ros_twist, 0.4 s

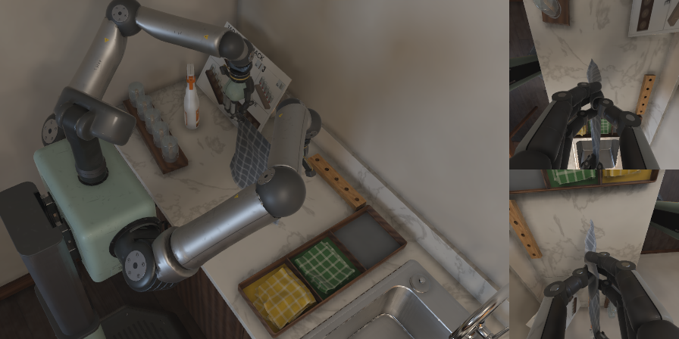R 555 -114 1222, -1 20 -98, -100 -1 1, 0, tips 0 -8 145, 23 -3 145, 0 10 148, -23 -1 145. L 559 122 1253, 3 -1 -100, 100 -8 3, 0, tips 0 5 146, 23 1 146, 0 -11 149, -23 1 146. Base. Camera -126 -766 2320, 42 49 -76, 81 -59 8

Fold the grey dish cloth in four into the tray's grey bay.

right_twist: {linear: {x: 0.011, y: -0.003, z: 0.008}, angular: {x: -0.15, y: -0.01, z: -0.03}}
right_gripper: {position: 0.000}
right_thumb: {thumb_x: 0.000, thumb_y: 0.000, thumb_z: 0.000}
right_index: {index_x: 0.000, index_y: 0.000, index_z: 0.000}
right_middle: {middle_x: 0.000, middle_y: 0.000, middle_z: 0.000}
right_ring: {ring_x: 0.000, ring_y: 0.000, ring_z: 0.000}
left_twist: {linear: {x: 0.007, y: 0.005, z: -0.061}, angular: {x: -0.11, y: 0.08, z: 0.17}}
left_gripper: {position: 0.000}
left_thumb: {thumb_x: 0.000, thumb_y: 0.000, thumb_z: 0.000}
left_index: {index_x: 0.000, index_y: 0.000, index_z: 0.000}
left_middle: {middle_x: 0.000, middle_y: 0.000, middle_z: 0.000}
left_ring: {ring_x: 0.000, ring_y: 0.000, ring_z: 0.000}
cmd_vel: {linear: {x: 0.000, y: 0.000}, angular: {z: 0.000}}
